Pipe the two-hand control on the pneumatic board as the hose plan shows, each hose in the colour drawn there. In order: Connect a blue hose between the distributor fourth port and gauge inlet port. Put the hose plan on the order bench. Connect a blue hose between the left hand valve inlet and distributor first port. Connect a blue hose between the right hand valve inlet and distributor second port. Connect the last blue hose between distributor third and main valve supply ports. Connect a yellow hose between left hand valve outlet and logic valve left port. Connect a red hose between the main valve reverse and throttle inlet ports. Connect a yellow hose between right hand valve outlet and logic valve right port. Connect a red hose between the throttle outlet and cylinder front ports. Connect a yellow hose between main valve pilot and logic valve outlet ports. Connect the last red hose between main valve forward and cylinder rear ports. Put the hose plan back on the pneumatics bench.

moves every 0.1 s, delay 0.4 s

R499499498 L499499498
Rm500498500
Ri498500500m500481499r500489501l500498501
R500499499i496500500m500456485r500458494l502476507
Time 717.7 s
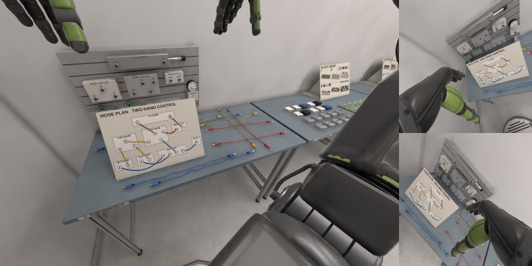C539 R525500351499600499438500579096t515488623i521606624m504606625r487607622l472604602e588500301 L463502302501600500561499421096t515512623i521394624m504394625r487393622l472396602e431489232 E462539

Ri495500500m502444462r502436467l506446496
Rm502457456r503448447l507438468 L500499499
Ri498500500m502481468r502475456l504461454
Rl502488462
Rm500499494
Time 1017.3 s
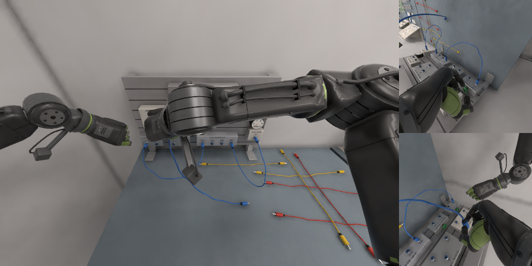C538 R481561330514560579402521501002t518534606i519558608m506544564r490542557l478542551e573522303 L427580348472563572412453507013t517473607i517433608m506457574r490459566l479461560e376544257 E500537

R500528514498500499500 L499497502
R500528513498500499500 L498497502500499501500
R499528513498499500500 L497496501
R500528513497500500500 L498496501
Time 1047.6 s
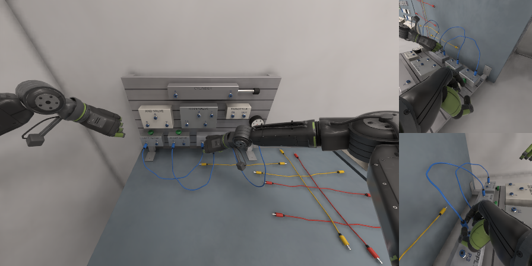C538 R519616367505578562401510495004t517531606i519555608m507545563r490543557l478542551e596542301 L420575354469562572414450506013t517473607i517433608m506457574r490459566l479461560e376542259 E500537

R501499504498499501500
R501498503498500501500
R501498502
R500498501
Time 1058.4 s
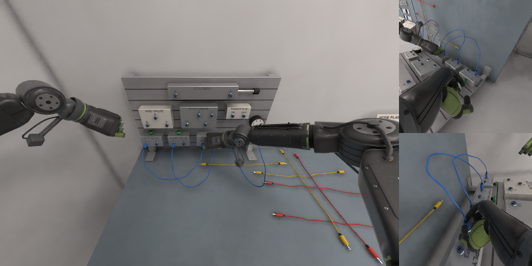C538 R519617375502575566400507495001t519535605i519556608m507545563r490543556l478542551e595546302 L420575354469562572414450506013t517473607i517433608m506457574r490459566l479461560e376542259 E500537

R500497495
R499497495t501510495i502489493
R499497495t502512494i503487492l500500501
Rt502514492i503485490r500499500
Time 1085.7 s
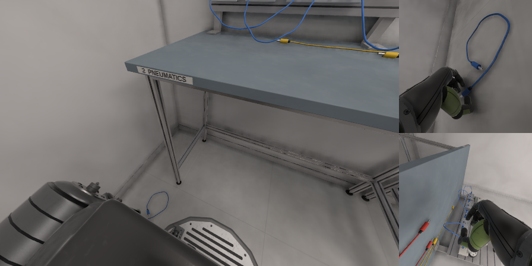C546 R614500302533543584408492539011t517529606i517565608m506543574r490540566l479539559e630526197 L406742295471596495515499401013t517473607i517433608m506457574r490459566l479461560e424621279 E526546

L499503500
L500503500
L500503500
L501504500
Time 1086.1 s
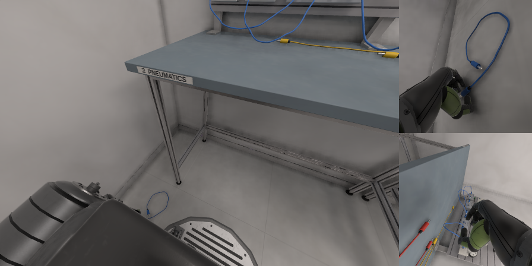C546 R614500302533543584408492539011t517529606i517565608m506543574r490540566l479539559e630526197 L405743295471596495515499401013t517473607i517433608m506457574r490459566l479461560e425622278 E526546

L500499500
L501499500
hold
hold
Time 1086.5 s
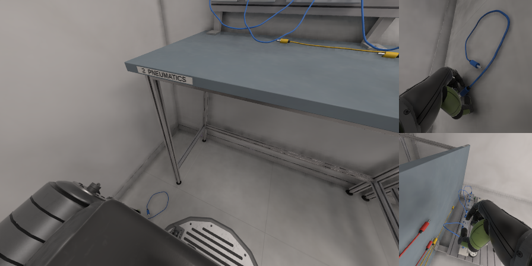C546 R614500302533543584408492539011t517529606i517565608m506543574r490540566l479539559e630526197 L405744296471596495515499401013t517473606i517434607m506457574r490459566l479461560e427623277 E526546

hold
hold
Lt500495500i500505501
hold
hold
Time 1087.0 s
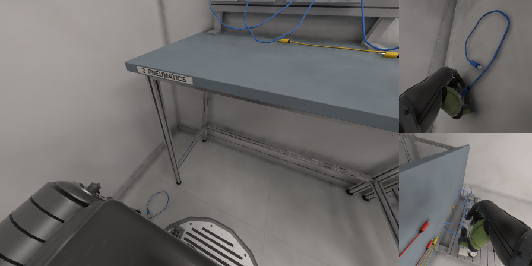C546 R614500302533543584408492539011t517529606i517565608m506543574r490540566l479539559e630526197 L405744296471596495515499401013t517473607i517433607m506457574r490459566l479461560e427623277 E526546

Li501506500
Lt500499500i501506500
hold
Lt500504500i500506500
hold
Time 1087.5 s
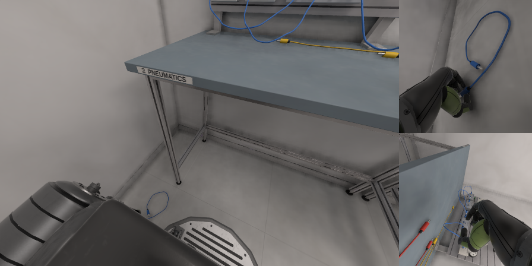C546 R614500302533543584408492539011t517529606i517565608m506543574r490540566l479539559e630526197 L405743296471596495515500401007t517469607i518436608m506457574r490459566l479461560e426623277 E526546

Li501506500
Li501506500
Lt500499499i500501499
Lt501496499i501503498m500500499r500500499l500500499
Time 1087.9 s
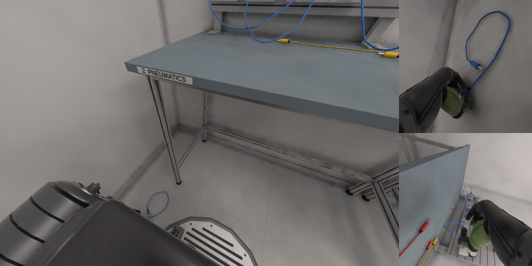C546 R614500302533543584408492539011t517529606i517565608m506543574r490540566l479539559e630526197 L405743296471596495515500401005t517468607i518441608m506457574r490459566l479461560e426623277 E526546

Lt501493497i501505496m500500497r500500497l501500497
L500498501t501491496i502508495
L500495500m500500497r500500497
L499492500t500497498i501507496m500500497r500500497l501500497
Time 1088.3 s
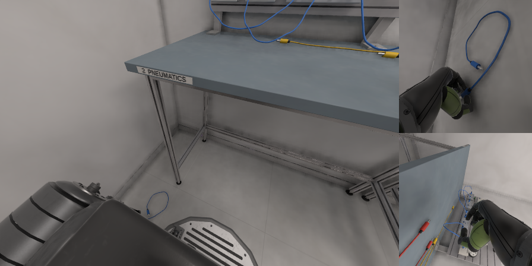C546 R614500302533543584408492539011t517529606i517565608m506543574r490540566l479539559e630526197 L405743296471596495515499401005t517471606i519445608m507457574r490459566l479461560e426623277 E526546

L500490499t499501500i499505498m500500497
L500490500m500500497r500500497
L500490500i501505497m500500497r500499497l500500498
L500490500t500499498m500500497
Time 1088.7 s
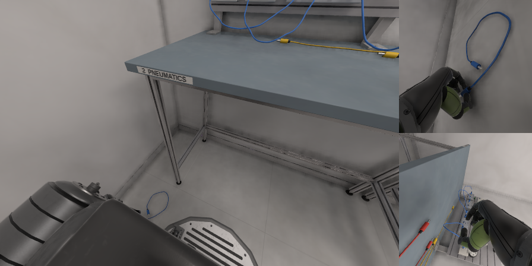C546 R614500302533543584408492539011t517529606i517565608m506543574r490540566l479539559e630526197 L405742296471596495515499401001t518467606i520444608m507456571r490460563l479461557e425622278 E526546

L499490500
L499492500m500499497r500499498l500499499
L500495500
hold
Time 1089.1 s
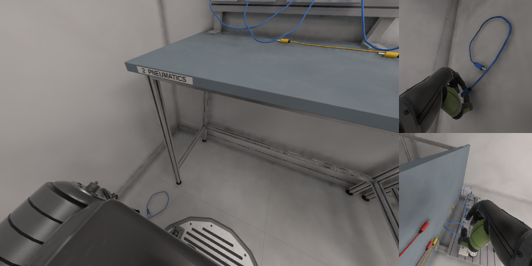C546 R614500302533543584408492539011t517529606i517565608m506543574r490540566l479539559e630526197 L405738295471596495515499401003t518469607i519445608m507456567r490459559l479461554e421618282 E526546

hold
Li500504498r500499499l500499499
hold
hold
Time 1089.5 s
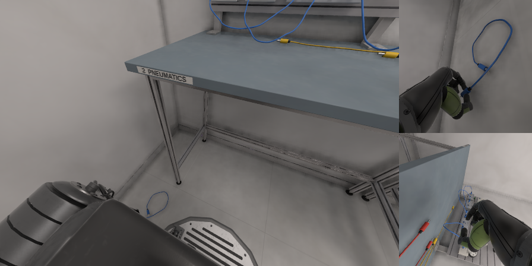C546 R614500302533543584408492539011t517529606i517565608m506543574r490540566l479539559e630526197 L405735295471596495515499401004t518469606i519445608m507456564r490458557l479460552e417616284 E526546

R500499501 L500499500
R500496501e500496500 L500496500e502497501
R500492501e500492500 L500492500e502493501
R501489501e500489500 L500489501e501489500
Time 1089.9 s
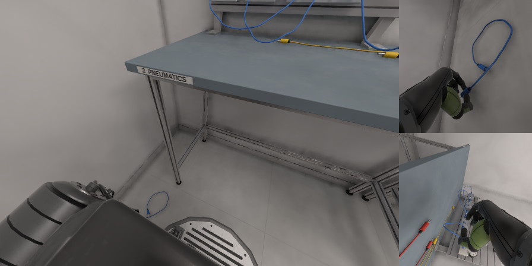C546 R614500302533543584408492539011t517529606i517565608m506543574r490540566l479539559e630526197 L405735295471596495515499401004t518469606i519445608m507455564r490457557l478459551e417616284 E526546

R501487501e500487500 L500486500e500487499
R500484501e500483500 L500483500e500483500
R500481501e500481500 L500480500e500481500
R500477501e500478500 L500477500e499478501
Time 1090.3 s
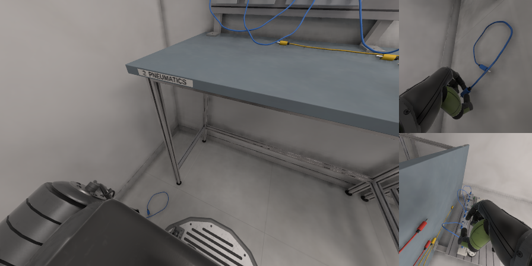C546 R614500302533543584408492539011t517529606i517565608m506543574r490540566l479539559e630527197 L405735295471596495515499401004t518469606i519445608m507455564r490457557l478459551e418616285 E526546

R500474501e499476501 L500474500e497475502
R500473501e499476502 L500473500e496474503
R501477501e500478501 L500477500e498477501
R501479501e500479500 L500478500e499479500
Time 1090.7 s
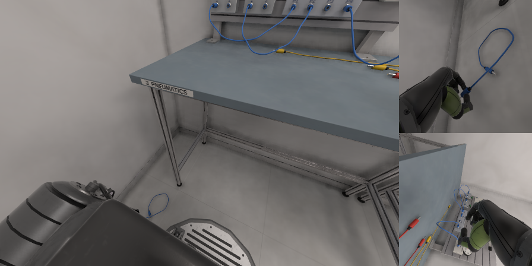C546 R614500302533543584408492539011t517529606i517565608m506543574r490540566l479539559e630526197 L405735295471596495515499401004t518469606i519445608m507455564r490457557l478459551e418615285 E526546

R500479501e500479500 L500479500e500479500
R500478501e500479500 L500478500e500479500
R500479501e500479500 L500479500e500479500
R501480501e500480499 L500480500e501480500
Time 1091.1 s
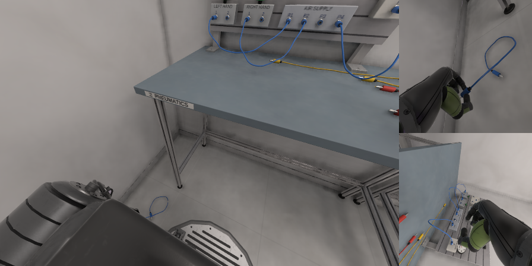C546 R614498302533543584408492539011t517529606i517565608m506543574r490540566l479539559e630526198 L405734295471596495515499401004t518469606i519445608m507455564r490457557l478459551e416615286 E526546

R501481501e500480499 L500480500e501481499
R500480501e500479500 L501479500e500479500
R500479501e500479500 L500479500e500479500
R500478501e500478501 L500478500e499478500
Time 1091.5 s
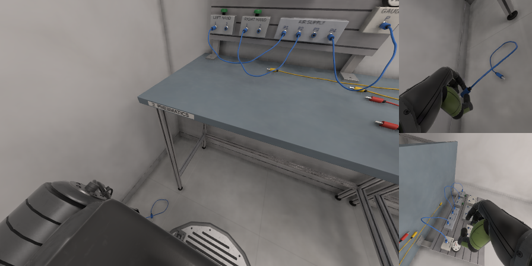C546 R614498302533543584408492539011t517529606i517565608m506543574r490540566l479539559e629525198 L405733295471596495515499401004t518469606i519445608m507455564r490457557l478459551e416614286 E526546

R501479501e500479500 L500479500e500479500
R501479501e500479500 L500479500e500479500
R500480501e500480500 L500480501e501480500
R500480501e500480500 L500480500e501480500
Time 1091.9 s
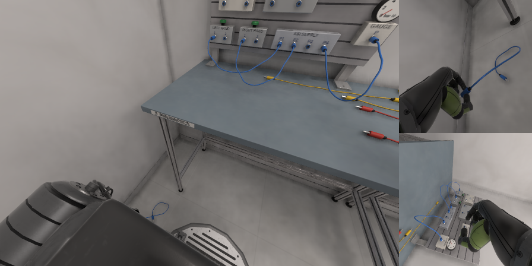C546 R614498302533543584408492539011t517529606i517565608m506543574r490540566l479539559e629526198 L405734295471596495515499401004t518469606i519445608m507455564r490457557l478459551e416615286 E526546

R500480501e500480500 L500480500e500480500
R501480501e500480500 L500479500e500480500
R500480501e500480500 L500479500e500479499
R500478501e500479500 L500478500e500479500
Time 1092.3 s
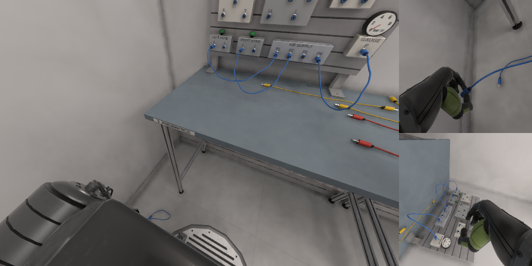C546 R614498302533543584408492539011t517529606i517565608m506543574r490540566l479539559e629526198 L405734295471596495515499401004t518469606i519445608m507455564r490457557l478459551e416615286 E526546

R500479501e500479500 L500479500e500479500
R500480501e500479500 L500479501t499498500e500480500
R501481501e500480500 L500481500e501481499
R501478501e500479500 L500479500e500479500
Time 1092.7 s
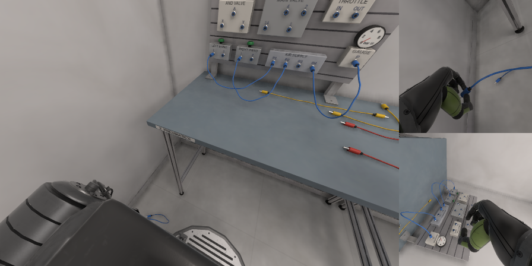C546 R614498302533543584408492539011t517529606i517565608m506543574r490540566l479539559e629525198 L405734295471596495515499401004t518469606i519445608m507455564r490457557l478459551e416614286 E526546

R500477501e500479501 L500477500e499478501
R500479501e500479500 L500478501e500479500
R500480501e500480499 L500480500e501480499
R500480500e500480500 L500480500e501480499
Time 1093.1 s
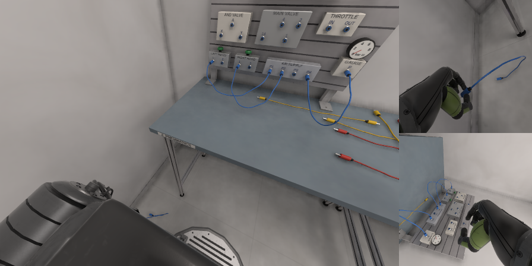C546 R614498302533543584408492539011t517529606i517565608m506543574r490540566l479539559e629525198 L405734295471596495515499401003t517469607i519445608m507455564r490457557l478459551e416614286 E526546

R500479500e500479500 L500479500e500479500
R501478501e500479500 L500478500e499479501
R500479501e500480500 L500479500e500480500
R500480501e500480500 L500479500e500480500
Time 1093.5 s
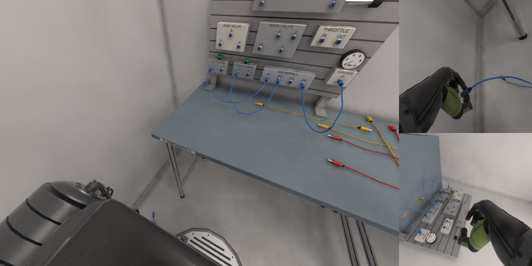C546 R614498302533543584408492539011t517529606i517565608m506543574r490540566l479539559e629526198 L405734295471596495515499401003t517469607i519445608m507455564r490457557l478459551e416615286 E526546

R500480501e500480500 L501480500e501480499
R500479500e500479500 L500479500e501480500
R500479500e500479500 L500479500e500479500
R500479500e500479500 L500479501e499479500
